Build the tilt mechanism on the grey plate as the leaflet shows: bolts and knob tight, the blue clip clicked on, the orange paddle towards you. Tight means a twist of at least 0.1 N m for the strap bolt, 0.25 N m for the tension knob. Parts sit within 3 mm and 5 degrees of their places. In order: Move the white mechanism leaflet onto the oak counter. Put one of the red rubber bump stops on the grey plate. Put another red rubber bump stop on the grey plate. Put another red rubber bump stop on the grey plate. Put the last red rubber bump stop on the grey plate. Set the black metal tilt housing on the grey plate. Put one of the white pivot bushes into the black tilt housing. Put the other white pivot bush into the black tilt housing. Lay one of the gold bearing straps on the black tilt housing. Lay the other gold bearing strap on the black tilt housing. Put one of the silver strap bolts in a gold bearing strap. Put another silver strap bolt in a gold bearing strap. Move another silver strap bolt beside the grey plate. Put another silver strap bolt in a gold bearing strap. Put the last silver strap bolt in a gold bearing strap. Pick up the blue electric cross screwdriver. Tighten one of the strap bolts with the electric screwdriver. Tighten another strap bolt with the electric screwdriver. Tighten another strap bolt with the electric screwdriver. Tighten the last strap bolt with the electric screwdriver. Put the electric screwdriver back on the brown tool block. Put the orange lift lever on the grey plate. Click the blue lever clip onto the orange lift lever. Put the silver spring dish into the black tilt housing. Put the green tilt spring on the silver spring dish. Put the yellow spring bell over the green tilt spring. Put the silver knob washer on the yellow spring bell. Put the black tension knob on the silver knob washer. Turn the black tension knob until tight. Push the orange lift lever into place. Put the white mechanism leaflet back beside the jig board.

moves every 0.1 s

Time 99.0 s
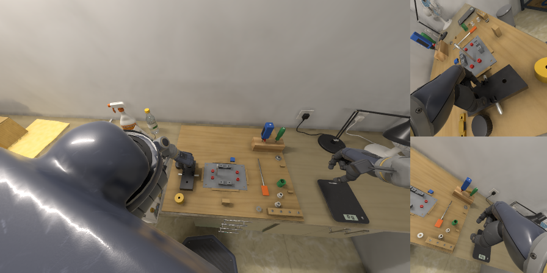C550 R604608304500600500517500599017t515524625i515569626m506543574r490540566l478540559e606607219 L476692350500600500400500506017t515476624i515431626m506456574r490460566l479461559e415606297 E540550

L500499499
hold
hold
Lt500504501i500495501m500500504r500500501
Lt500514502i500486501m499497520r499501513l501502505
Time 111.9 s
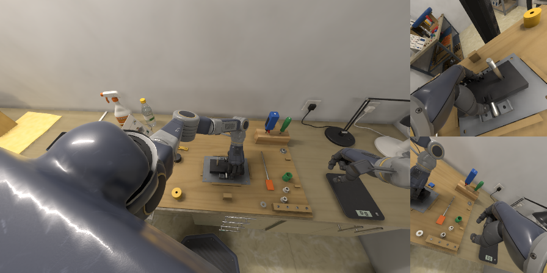C550 R604608304500600500517500599017t515524625i515569626m506543574r490540566l478540559e605607219 L533676346492600500504500600067t514493625i519409628m504412625r487411622l472410609e482592340 E540550

L499499498t502490500i500501500m500504500r500501500
L499498498t500501500i500499500m500499500r500499500l500499500
Lt499502500i500499500m500498500r500497500
Lt499502500i500498500m500496500r500496500l500497499
Lt500503500m500495500r500495500l500496498
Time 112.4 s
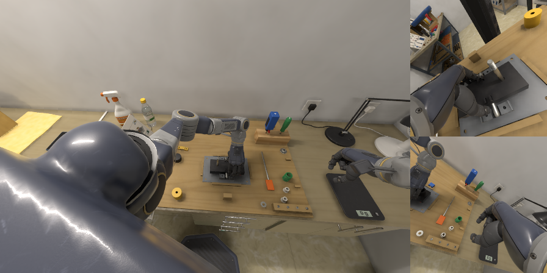C550 R604608304500600500517500599017t515524625i515569626m506543574r490540566l478540559e606607219 L533675346492600501503499600073t514498625i519408628m504411625r487408622l472407608e482592340 E540550

Lt501512499i501493499m500489500r500493500l500492496
Lt501509499i502490497m500487499l500494497
Lt500505499i502489497m500489499
Lt500499500i501492498
R499500499t500497500i500503500 L499499499m500501501
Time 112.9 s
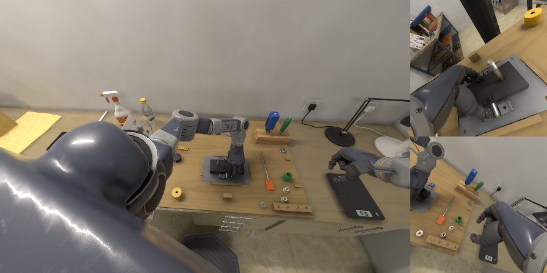C550 R604608304500600500517500599017t515524625i515569626m506543574r490540566l478540559e606607219 L533675346492600501503499600095t515506624i521395625m504397625r487401622l473404607e482592340 E540550

R499506500500497499500t500496500i500504500 L499493499i500501500m500504501
R498514501500494498500 L499486500i500503501
R498523502500490497500 L499475500i500504501m500503500
R498531504501486496500 L499467499i500505501e492484509
R497535505501484495500 L499469499i500504500e493484508
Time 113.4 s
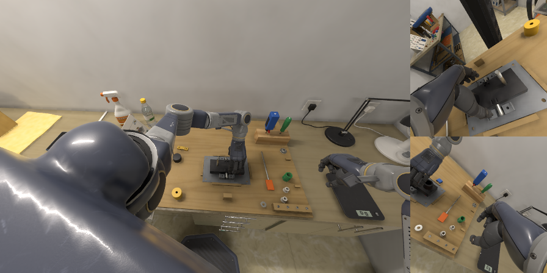C550 R603620306505600501499499600023t515520625i515573626m506543574r490540566l478540559e602611216 L533664346492600502503498600089t515505624i521401626m504402625r487401622l473404607e478587343 E540550

R497536504500484495500 L500477499e496489504
R497536505501484495500 L500487498
R497536505501484495500
R498536504501484496500
R498535504502484496500
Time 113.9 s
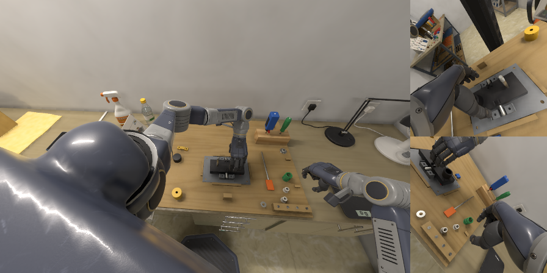C550 R603640309513599504469500595023t515520625i515573626m506543574r490540566l478540559e596617212 L533659346492600502503499600088t515505624i521402625m504402625r487401622l473404607e476585344 E540550

R497535504502484496500
R497535504503484495500
R497536504503484495500e497503499
R499536504503484496500
R499534504502485496500
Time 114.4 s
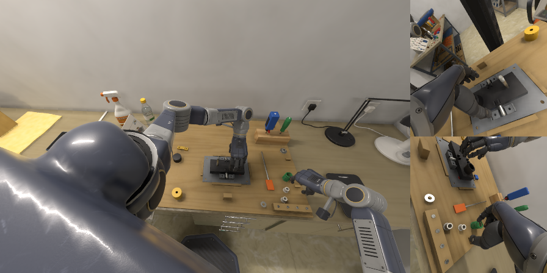C550 R602660312518597514442499582023t515520625i515573626m506543574r490540566l478540559e593620211 L533659346492600502503499600088t515505624i521402625m504402625r487401622l473404607e476585344 E540550

R498532503502487497500
R499524502502492498500
R500515501501496499500
R500506500 L499499499
R500501500
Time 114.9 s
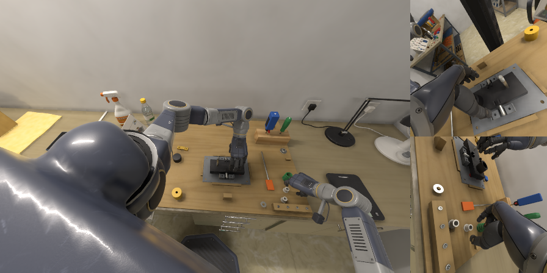C550 R602669314519597517433500575023t515520625i515573626m506543574r490540566l478540559e592620213 L533659346492600502503499600088t515505624i521402625m504402625r487401622l473404607e476585344 E540550

hold
R500499499
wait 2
R499502499504500495500
R497505500508500491500
R496506501510500489500
R496506501512500487500
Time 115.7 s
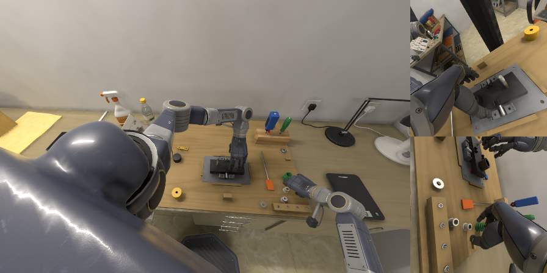C550 R602671314529592526434500575023t515520625i515573626m506543574r490540566l478540559e587624209 L533659346492600502503499600088t515505624i521402625m504402625r487401622l473404607e476585344 E540550

R496507501512500486500
R496508501512500486500
R497508501512500486500e474510488
R497508501511500487500
R499511501507501492500
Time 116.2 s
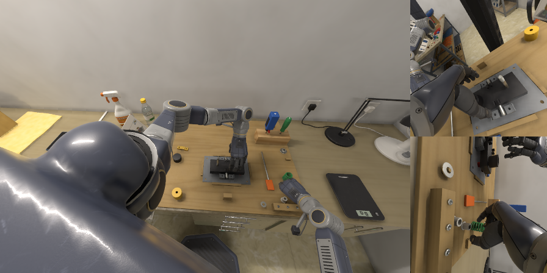C550 R601675316551574545434500575023t515520625i515573626m506543574r490540566l478540559e572631202 L533659346492600502503499600088t515505624i521402625m504402625r487401622l473404607e476585344 E540550

R500515501503500497500
R502516501501500499500
R502513501
R500507500
hold
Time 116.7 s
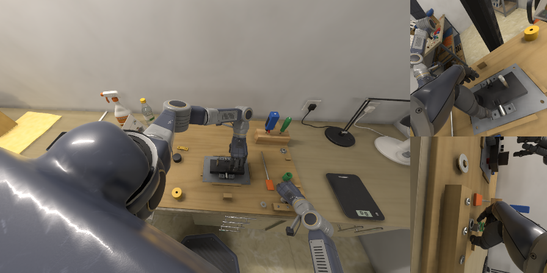C550 R602682317553571547434500575023t515520625i515573626m506543574r490540566l478540559e572630202 L533659346492600502503499600088t515505624i521402625m504402625r487401622l473404607e476585344 E540550

hold
Rt500507500i500494500
Ri500493500
Rt500507500i500493500
Rt500506499i500493499
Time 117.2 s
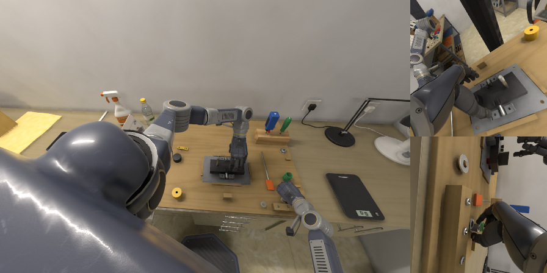C550 R602682317553571546434500575012t515528625i515566626m506543574r490540566l478540559e572631202 L533659346492600502503499600088t515505624i521402625m504402625r487401622l473404607e476585344 E540550

Rt500506500i500493500
Ri500494500
Rt500504500i501495500
R500500499t501503499i501496499
Rt501507497i501492497m500500498r500500498l501500498
Rt501509497i501491497m500500497r500500497
